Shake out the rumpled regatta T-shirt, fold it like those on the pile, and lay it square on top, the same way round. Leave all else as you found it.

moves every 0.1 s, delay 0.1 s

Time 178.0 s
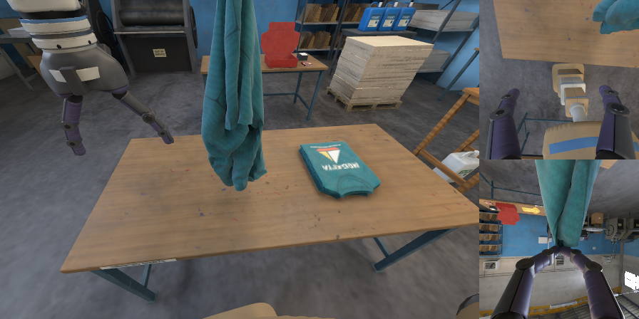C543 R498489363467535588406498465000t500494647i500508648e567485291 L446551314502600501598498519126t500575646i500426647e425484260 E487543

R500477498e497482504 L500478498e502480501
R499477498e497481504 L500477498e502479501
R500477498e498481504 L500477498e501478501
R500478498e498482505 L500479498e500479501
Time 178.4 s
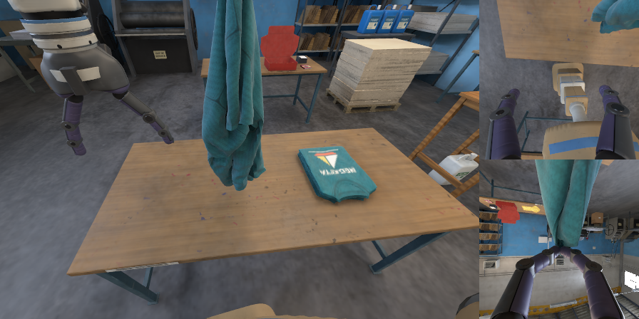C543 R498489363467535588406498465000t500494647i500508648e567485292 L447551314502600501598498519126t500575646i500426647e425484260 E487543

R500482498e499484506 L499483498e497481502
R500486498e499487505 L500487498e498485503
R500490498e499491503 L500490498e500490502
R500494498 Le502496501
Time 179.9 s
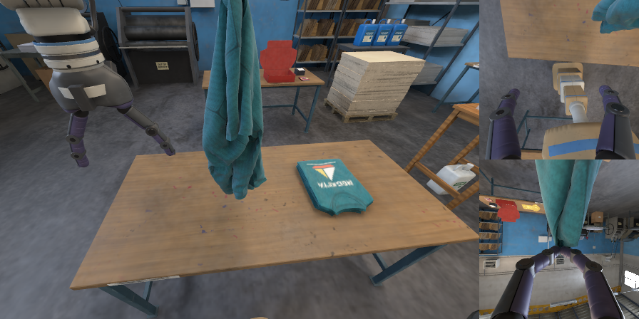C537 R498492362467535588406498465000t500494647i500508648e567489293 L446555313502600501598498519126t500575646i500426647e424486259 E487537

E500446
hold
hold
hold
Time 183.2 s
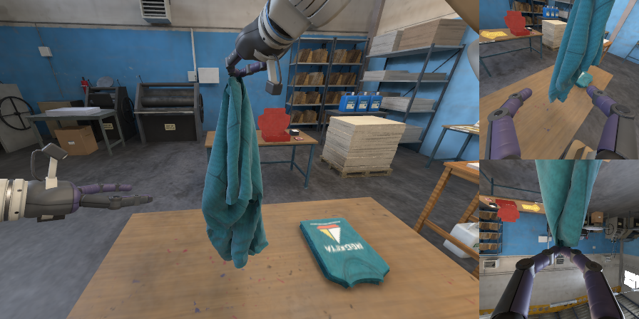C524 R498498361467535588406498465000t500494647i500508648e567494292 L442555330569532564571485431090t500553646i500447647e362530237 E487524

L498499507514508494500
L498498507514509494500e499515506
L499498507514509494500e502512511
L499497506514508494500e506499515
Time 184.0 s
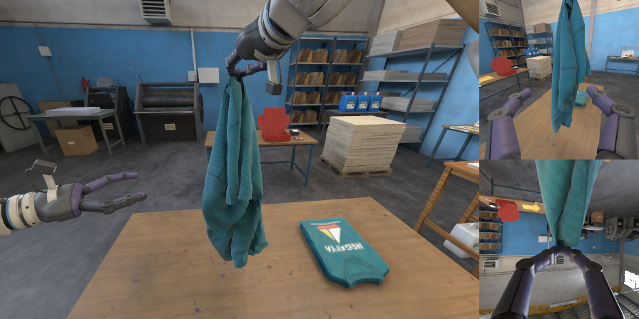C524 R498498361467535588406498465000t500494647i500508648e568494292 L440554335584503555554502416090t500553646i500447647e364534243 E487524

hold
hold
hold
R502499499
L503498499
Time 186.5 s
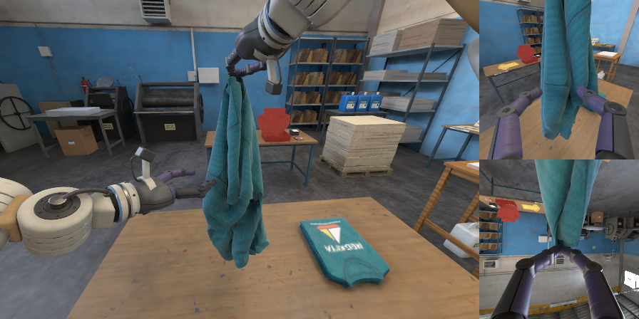C524 R498498361467535588406498465000t500494647i500508648e567494292 L475553341562516577578502437055t500536646i500464647e386516262 E487524

hold
L500499499
hold
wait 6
L504499501
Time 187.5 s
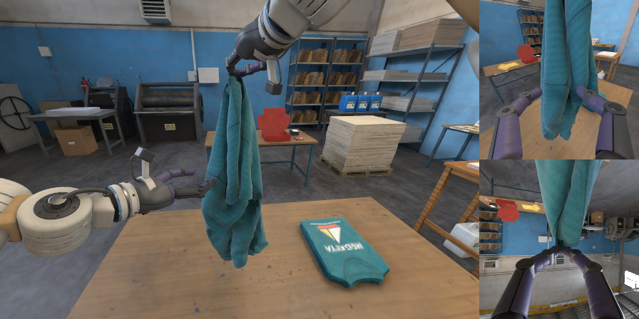C524 R498498361467535588406498465000t500494647i500508648e567494292 L475553341562516577578502437056t500536646i500464647e386516262 E487524

L508500505
L513502510
L515503513
L515503515
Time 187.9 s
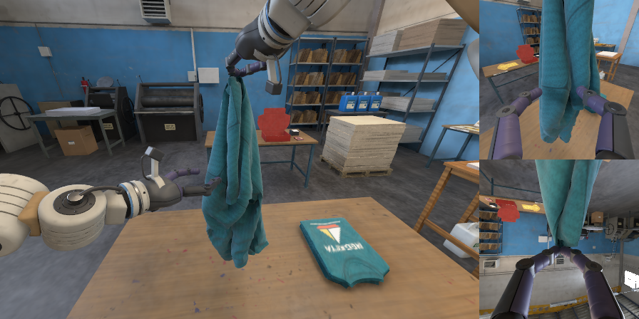C524 R498498361467535588406498465000t500494647i500508648e567494292 L479554345562516577578502437056t500536646i500464647e390517266 E487524

L514503515
L511502512
L508501508
L504499503
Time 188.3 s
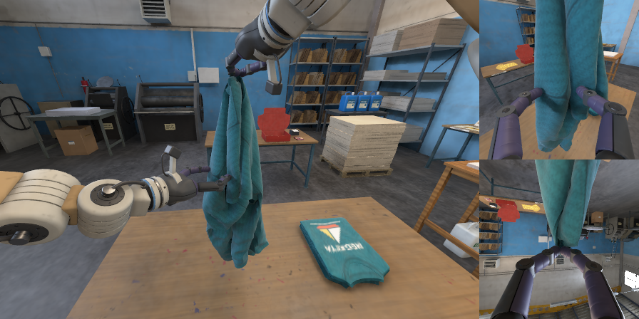C524 R498498361467535588406498465000t500494647i500508648e567494291 L484555351562516577578502437056t500536646i500464647e395519270 E487524

hold
hold
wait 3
L500498499
hold
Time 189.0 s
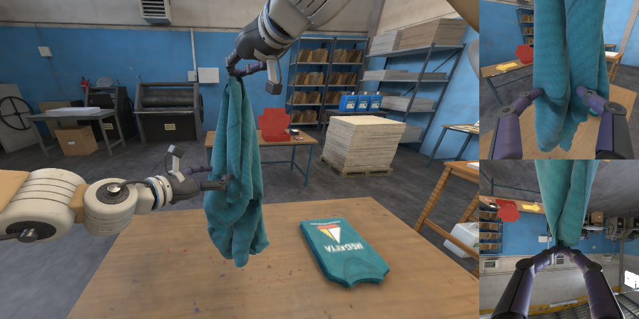C524 R498498361467535588406498465000t500494647i500508648e567494292 L484555351562516577578502437056t500536646i500464647e396519271 E487524

hold
L500499498
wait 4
Lt500496500i500504500
Lt500495500i500505500
Lt500495500i500505500
Lt500494500i500505500
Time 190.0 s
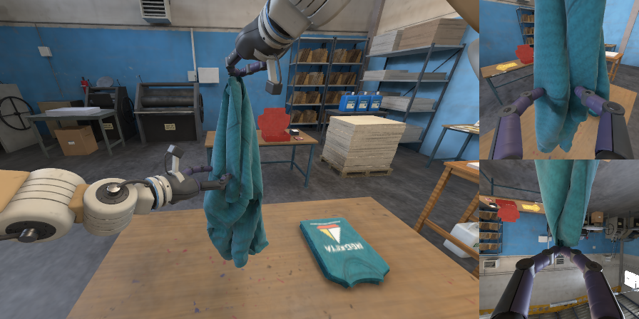C524 R498498361467535588406498465000t500494647i500508648e567494292 L484555351562516577578502437047t500532646i500468647e396519271 E487524

Lt500494500i500506500
Lt500494500i500506500
Lt500494500i500506500
Lt500494500i500506500
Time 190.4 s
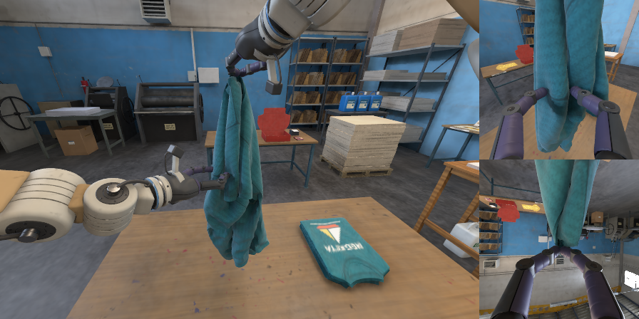C524 R498498361467535588406498465000t500494647i500508648e567494292 L484555351562516577578502437034t500525646i500474647e396519271 E487524

Lt500494500i500506500
Lt500494500i500506500
Lt500494500i500506500
Lt500494500i500506500
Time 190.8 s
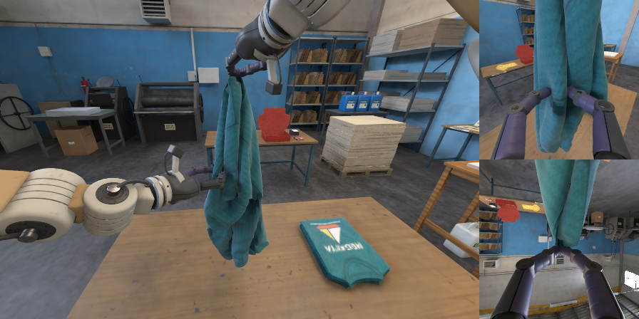C524 R498498361467535588406498465000t500494647i500508648e567494292 L484555351562516577578502437020t500517646i500481647e396519271 E487524

Lt500494500i500506500
Lt500494500i500506500
Lt500494500i500506500
Lt500494500i500506500
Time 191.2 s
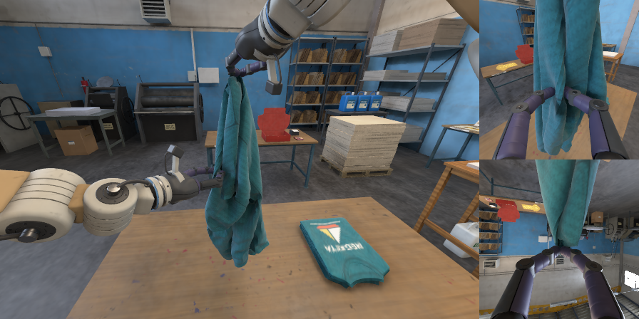C524 R498498361467535588406498465000t500494647i500508648e567494292 L484555351562516577578502437005t500510646i500488647e396519271 E487524

Lt500494500i500506500
Lt500494499i500506499
Lt500493499i500508499
Lt500496498i500505498
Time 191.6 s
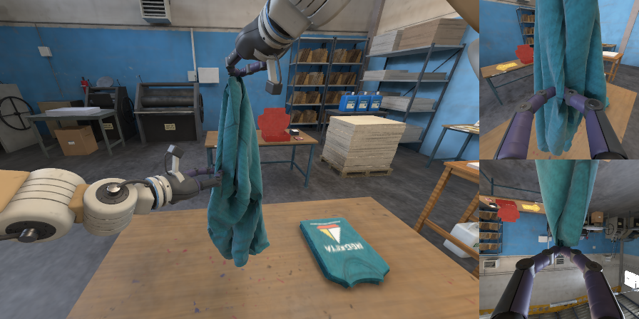C524 R498498361467535588406498465000t500494647i500508648e567494292 L484555351562516577578502437000t500507648i500490648e396519271 E487524

Lt500487494i500519491
Lt500477487i500533481
Lt500472483i500539474
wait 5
R503499498 L494494497499500501500
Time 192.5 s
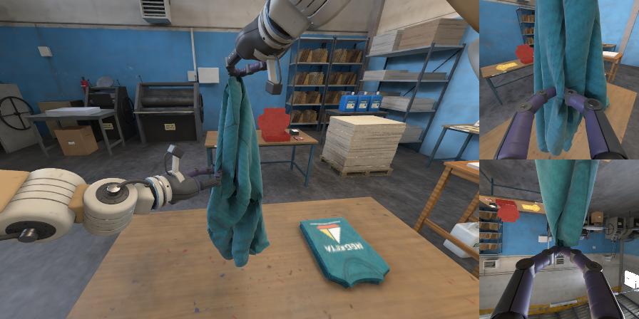C524 R498498361467535588406498465000t500494647i500508648e567494292 L484555351562516577578502437000t500506647i500491648e396519271 E487524

R505500497e506499499 L488489496498500501500
R507501497e509499498 L482483494497501502500
R508501496e509500499 L480481493497501503500
R509502498e509501500 L478478492497501503500
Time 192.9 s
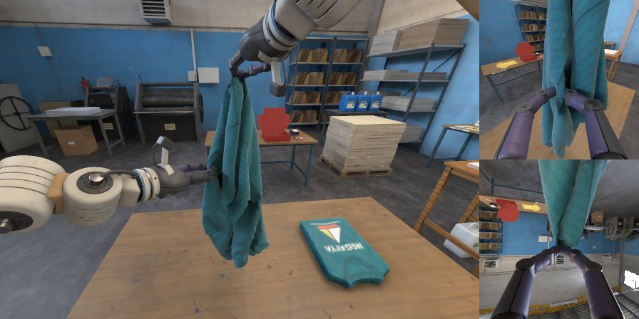C524 R500498361467535588406498465000t500494647i500508648e571494291 L477550350562521576577502436000t500506647i500491648e391514265 E487524

R509502499e509500499 L478476492496501503500
R509501499e509500499 L479475492496501503500
R509500497e508500498 L482475493496501503500
R508501497e508500498 L483474493496501503500
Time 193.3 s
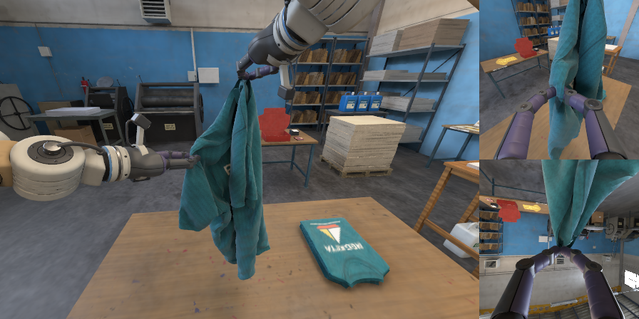C524 R504499361467535588406498465000t500494647i500508648e575493290 L469541347562527574576502435000t500506647i500491648e386508256 E487524

R508501497e508499498 L483473494496501503500
R508501497e508499498 L485472496496500503500
R508501497e508500498 L487471498496499503500
R508501497e507500497 L489470497496499503500
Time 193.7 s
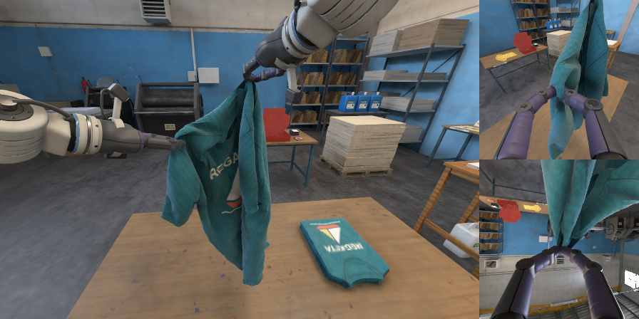C524 R507501360467535588406498465000t500494647i500508648e579493288 L462530346561534572576501435000t500506647i500491648e385502249 E487524

R508500496e507499497 L490470497496499504500
R508500496e507499497 L489470495496499504500
R507501497e506499497 L489470494496499503500
R506501497e505500497 L490469494497499503500
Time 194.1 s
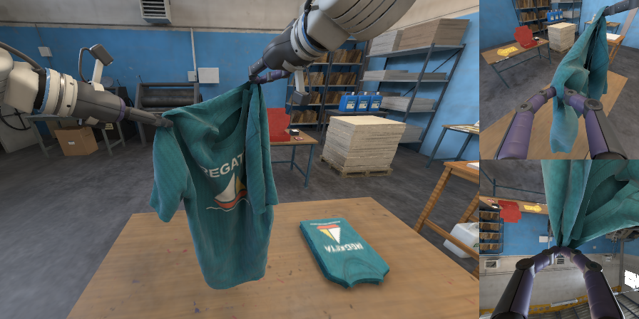C524 R509502360467535588406498465000t500494647i500508648e582492286 L457519344558541570577501436000t500506647i500491648e388497244 E487524

R506501497e505500497 L492469495497499503500
R506501498e505499497 L494473496497499503500
R505501498e504499497 L496479497498499502500
Re502499499 L498487498
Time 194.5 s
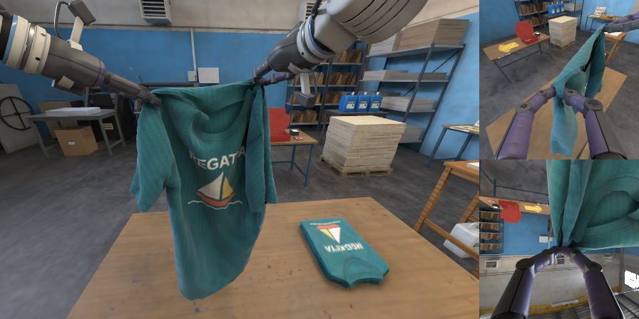C524 R511502359467535588406498465000t500494647i500508648e584492285 L454508343556546569577501437000t500506647i500491648e392492242 E487524

hold
L500498499500500500500
R500499499
L500499498
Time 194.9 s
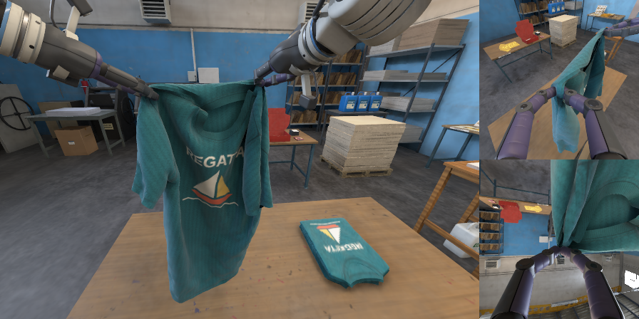C524 R512503359467535588406498465000t500494647i500508648e585492284 L454507343556546569577501437000t500506647i500491648e393492242 E487524

hold
hold
hold
hold
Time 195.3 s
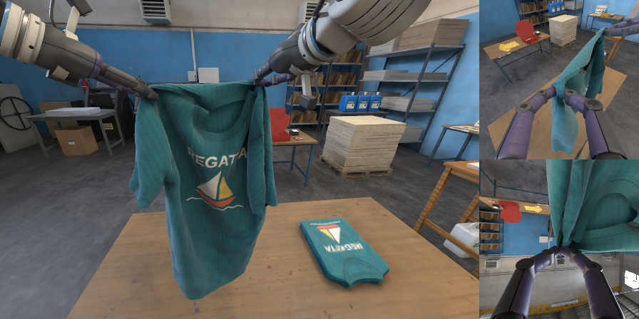C524 R512503359467535588406498465000t500494647i500508648e584492284 L454507343556546569577501437000t500506647i500491648e393492242 E487524

hold
hold
hold
hold
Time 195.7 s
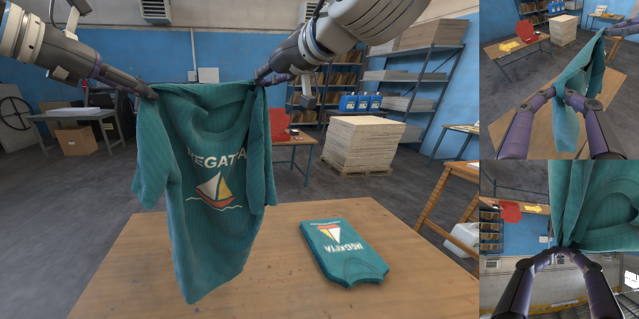C524 R512503359467535588406498465000t500494647i500508648e584492284 L454507343556546569577501437000t500506647i500491648e393492242 E487524

hold
hold
hold
hold
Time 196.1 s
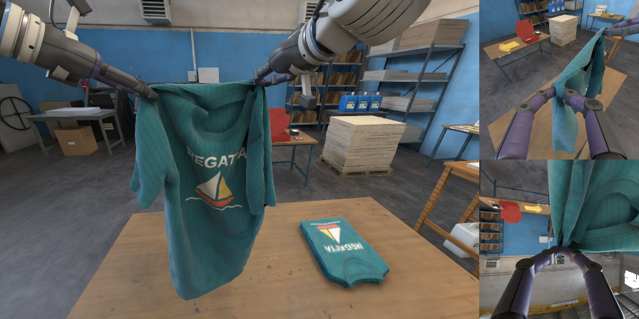C524 R512503359467535588406498465000t500494647i500508648e584492284 L454507343556546569577501437000t500506647i500491648e393492242 E487524

hold
hold
hold
hold
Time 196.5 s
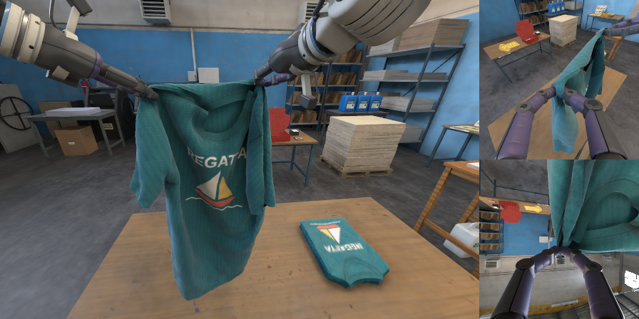C524 R512503359467535588406498465000t500494647i500508648e584492284 L454507343556546569577501437000t500506647i500491648e393492242 E487524

hold
hold
hold
hold
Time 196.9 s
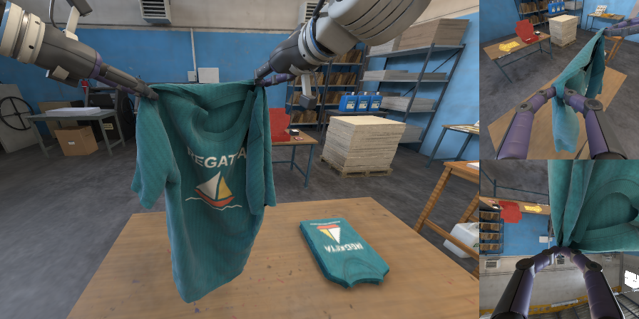C524 R512503359467535588406498465000t500494647i500508648e584492284 L454507343556546569577501437000t500506647i500491648e393492242 E487524

hold
hold
hold
hold
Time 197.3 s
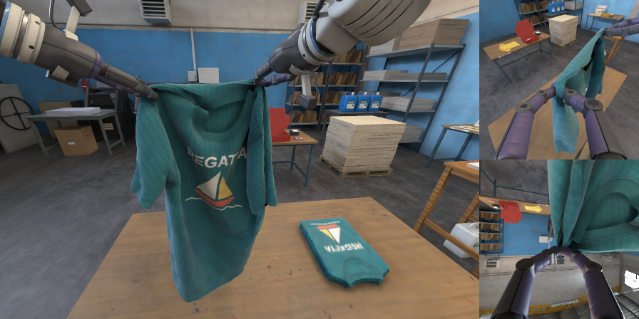C524 R512503359467535588406498465000t500494647i500508648e584492284 L454507343556546569577501437000t500506647i500491648e393492242 E487524

hold
hold
hold
hold
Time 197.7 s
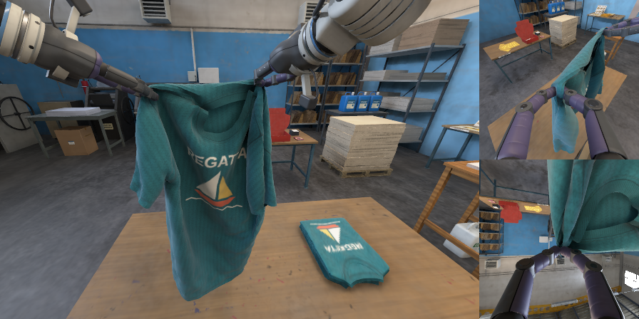C524 R512503359467535588406498465000t500494647i500508648e584492284 L454507343556546569577501437000t500506647i500491648e393492242 E487524

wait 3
R500500498 L501498498
R497505496500498500500 L503495499501500499500
R494511495500496500500 L506491501502500498500
R490518494501493500500 L509486501503500498500
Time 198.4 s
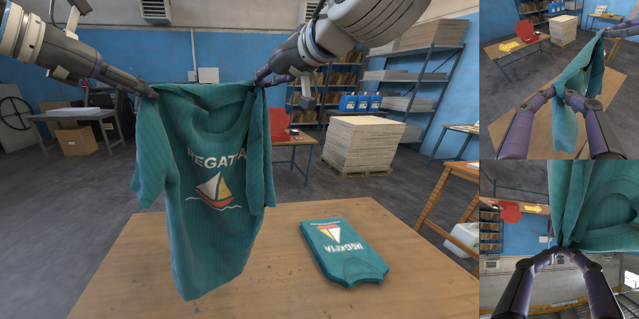C524 R511505359465535587407498463000t500494647i500508648e585493286 L454506344556545570577501437000t500506647i500491648e393492242 E487524

R488522493501492500500 L512482501504500497500
R487526491501491500500 L513480500505500497500
R485526490501491501500 L513480499505500497500
R484526491501491501500 L513480499505500496500
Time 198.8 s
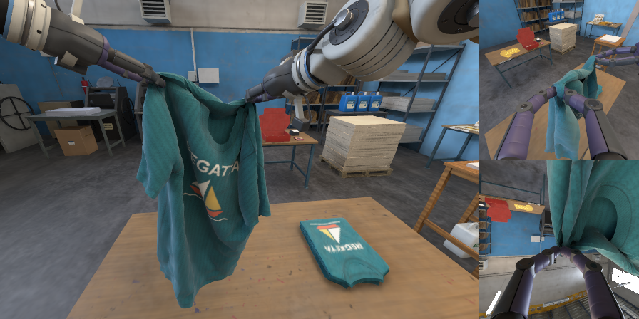C524 R505514356456534583412499453000t500494647i500508648e589498290 L459499345558539572577502437000t500506647i500491648e395491243 E487524

R483526491500491500500 L513481501505500496500
R483526492500491500500e504515511 L512481501505500496500
R484526492501491500500e504515511 L511482500505500496500
R485526492501491500500 L510482500505500497500
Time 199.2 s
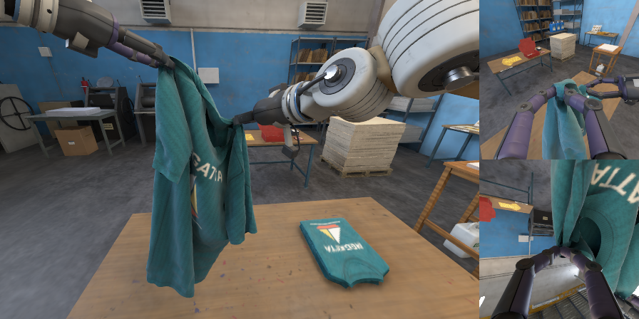C524 R498525353445533577418498443000t500494647i500508648e590503294 L464491346560531574578501437000t500506647i500491648e398490244 E487524

R485525492501491501500 L510482500505500497500
R488521494500492501500 L509486500504500497500
R491516496500494500500 L508489500503500497500
R495508497
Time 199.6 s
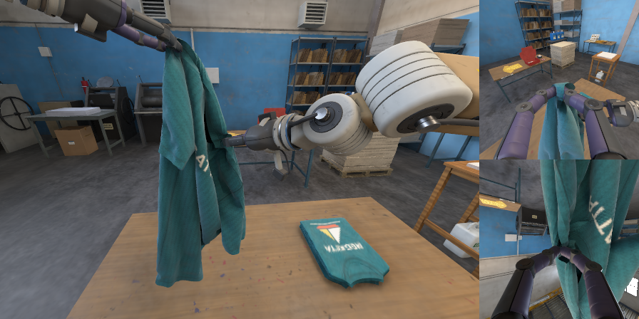C524 R492536351437532571425498434000t500494647i500508648e591510299 L468485346561524576578502437000t500506647i500491648e400490245 E487524

L501497498
hold
hold
hold
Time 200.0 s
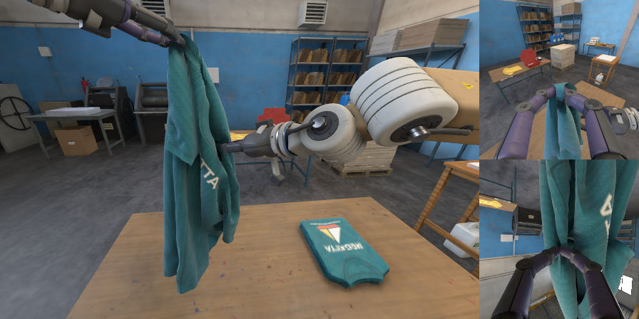C524 R491537350436532570426499433000t500494647i500508648e591511300 L469484346561523576578502437000t500506647i500491648e400490245 E487524

hold
hold
hold
hold
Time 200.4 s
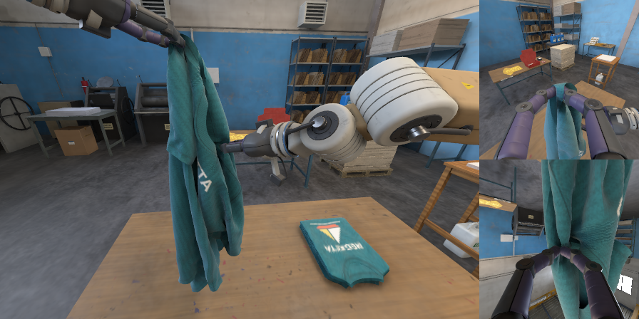C524 R491537351436532570426499433000t500494647i500508648e591511300 L469485347561523576578502437000t500506647i500491648e400490245 E487524

hold
hold
hold
hold
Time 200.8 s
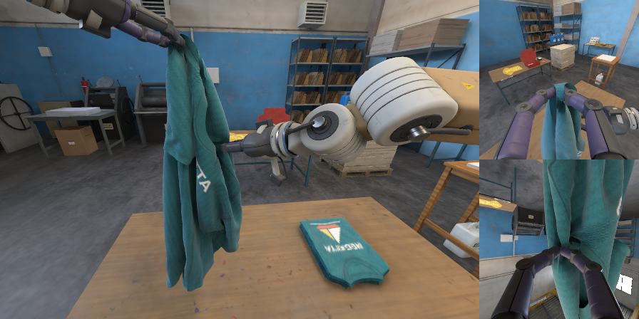C524 R491537351436532570426499433000t500494647i500508648e591511300 L469485346561523576578502437000t500506647i500491648e400490245 E487524

hold
hold
hold
hold
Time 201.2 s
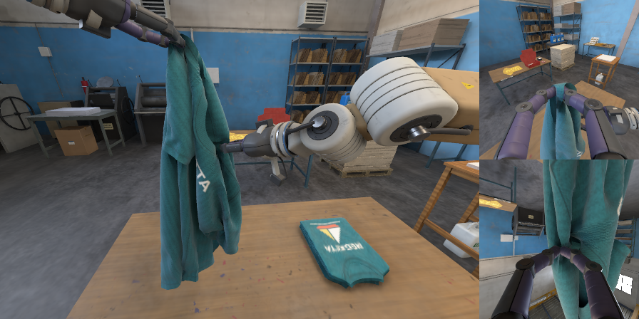C524 R491537351436532570426499433000t500494647i500508648e591511300 L469485346561523576578502437000t500506647i500491648e400490245 E487524

hold
hold
hold
hold
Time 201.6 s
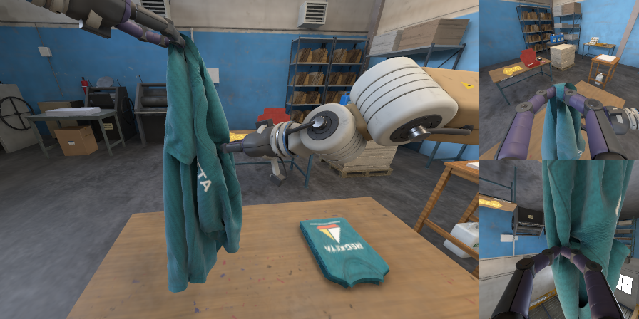C524 R491537351436532570426499433000t500494647i500508648e591511300 L469485346561523576578502437000t500506647i500491648e400490245 E487524

hold
hold
hold
hold
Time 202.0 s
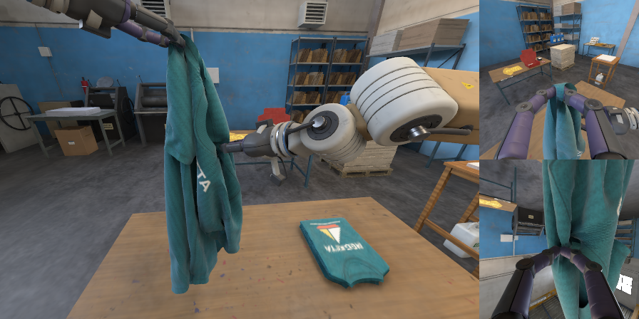C524 R491537351436532570426499433000t500494647i500508648e591511300 L469485346561523576578502437000t500506647i500491648e400490245 E487524

hold
hold
hold
hold
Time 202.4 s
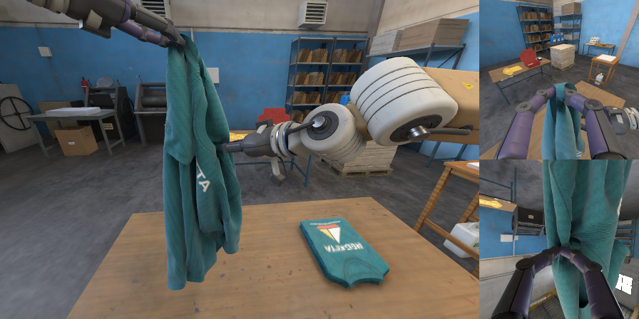C524 R491537351436532570426499433000t500494647i500508648e591511300 L469485346561523576578502437000t500506647i500491648e400490245 E487524

hold
hold
hold
hold
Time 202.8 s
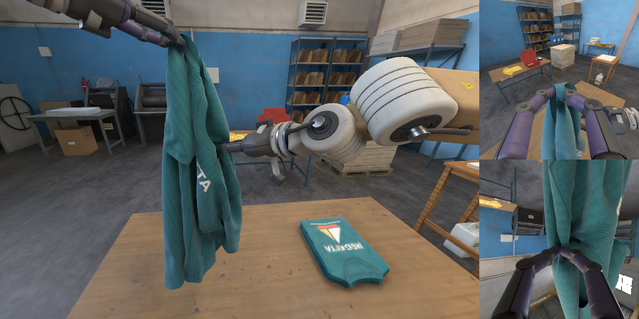C524 R491537351436532570426499433000t500494647i500508648e591511300 L469485346561523576578502437000t500506647i500491648e400490245 E487524

hold
hold
hold
hold
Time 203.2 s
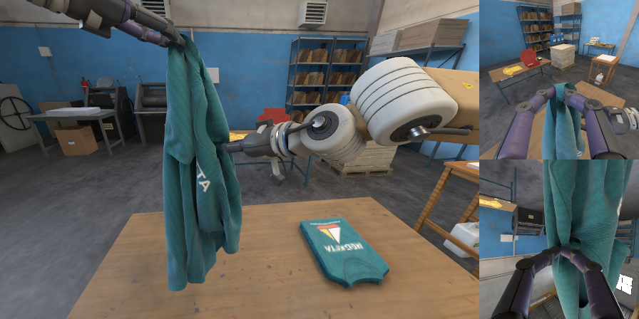C524 R491537351436532570426499433000t500494647i500508648e591511300 L469485346561523576578502437000t500506647i500491648e400490245 E487524

hold
hold
hold
hold
hold
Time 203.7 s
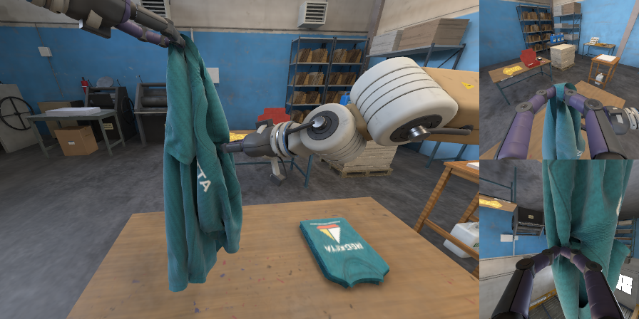C524 R491537351436532570426499433000t500494647i500508648e591511300 L469485346561523576578502437000t500506647i500491648e400490245 E487524

hold
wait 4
R500499498t500526484i500463476
Rt500512492i500478487
Rt500487498i500507497
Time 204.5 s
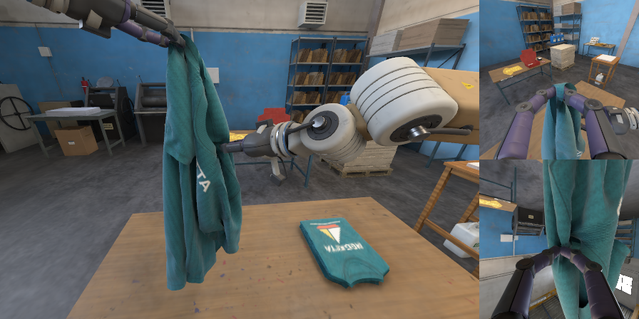C524 R491537351436532570426499433000t500494647i500508648e591511300 L469485346561523576578502437000t500506647i500491648e400490245 E487524

Rt500471499i500526499
Rt500471500i500531500
Rt500479500i500525501
Rt500493500i500510500
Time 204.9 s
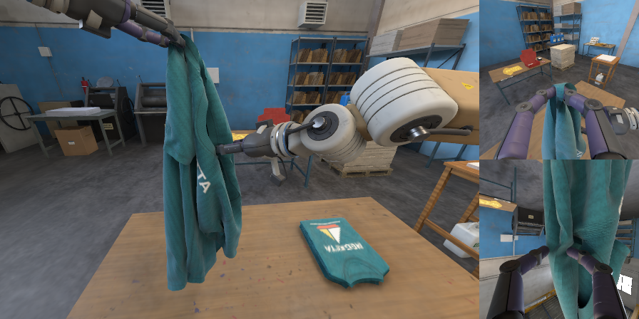C524 R491537351436532570426499433047t500467646i500531647e591511300 L469485346561523576578502437000t500506647i500491648e400490245 E487524

hold
hold
hold
hold
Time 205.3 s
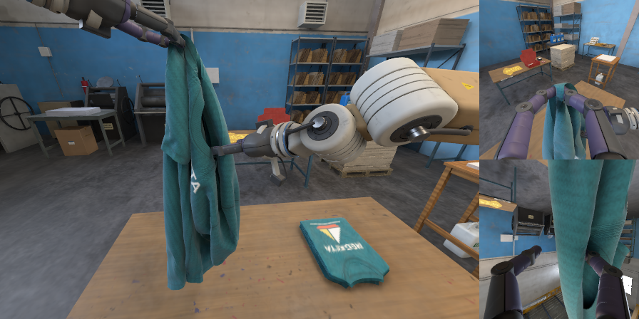C524 R491537351436532570426499433056t500463646i500536647e591511300 L469485346561523576578502437000t500506647i500491648e400490245 E487524

hold
hold
R501498497501499500500
R507496493502497497500
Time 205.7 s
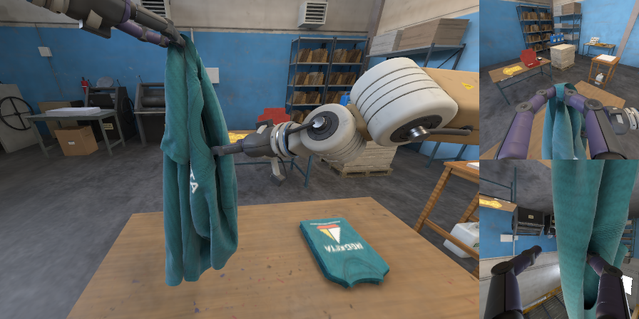C524 R491537350436532570426499432056t500463646i500536647e592511300 L469485346561523576578502437000t500506647i500491648e400490245 E487524

R516495489503495494500
R524494485504492491500
R528495483506491488500
R523497488508490488500
